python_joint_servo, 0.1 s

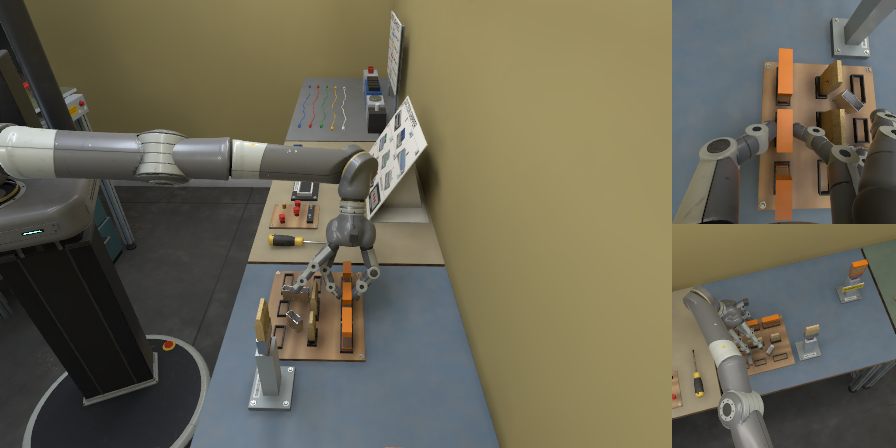R joints -69 91 51 16 134 -110 53, 386 687 72, 45 -24 -86, -41 -91 4, 15, tips 0 -20 175, 30 114 165, 0 19 177, -30 113 167. Torso joints 857. Base. Camera 974 432 721, -76 29 -59, 36 93 0
arm.servo_j([-1.196, 1.586, 0.894, 0.284, 2.343, -1.912, 0.930])
arm.gripper.move(0.015)
arm.move_thumb(0.000, -0.020, 0.175)
arm.move_index(0.030, 0.114, 0.165)
arm.move_middle(0.000, 0.019, 0.177)
arm.move_ring(-0.030, 0.113, 0.167)
torso.move(0.857)
base.move(0.000, 0.000, 0.000)

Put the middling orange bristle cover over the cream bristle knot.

arm.servo_j([-1.197, 1.587, 0.895, 0.281, 2.344, -1.912, 0.929])
arm.gripper.move(0.001)
arm.move_thumb(0.000, -0.013, 0.173)
arm.move_index(0.030, 0.106, 0.170)
arm.move_middle(0.000, 0.008, 0.173)
arm.move_ring(-0.030, 0.106, 0.172)
